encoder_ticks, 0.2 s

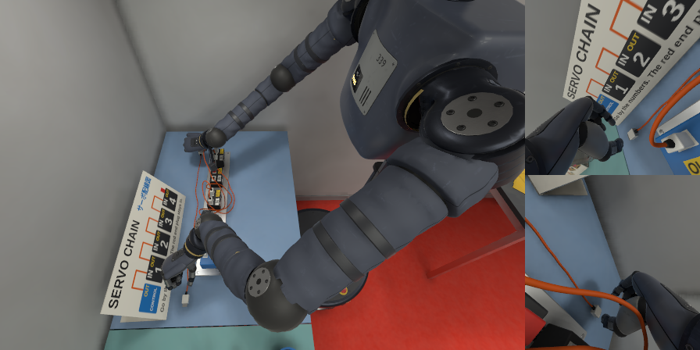R joints 31 21 -60 61 -14 -61 47, 587 -273 774, 2 -57 -82, 100 3 0, 17, tips 15 24 124, 15 69 126, 7 44 74, -10 40 66, -22 39 59. L joints 56 29 -106 73 15 -69 79, 560 266 799, -4 49 -87, -99 -10 -1, 14, tips 15 -26 124, 15 -68 125, 7 -43 74, -10 -40 66, -21 -39 59. Torso joints 839. Base. Camera 349 437 1560, -3 -59 -81, -100 3 2
2406,2289,1365,2742,1892,1357,2585,17,15,24,124,15,69,126,7,44,74,-10,40,66,-22,39,59,2687,2375,847,2881,2221,1265,2949,14,15,-26,124,15,-68,125,7,-43,74,-10,-40,66,-21,-39,59,839,0,0,2048

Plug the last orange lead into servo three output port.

2406,2288,1365,2740,1891,1357,2586,17,15,24,124,15,69,126,7,44,74,-10,40,66,-21,39,59,2665,2353,835,2818,2206,1318,2939,15,15,-25,124,15,-67,125,7,-43,74,-10,-40,66,-21,-39,59,840,0,0,2048
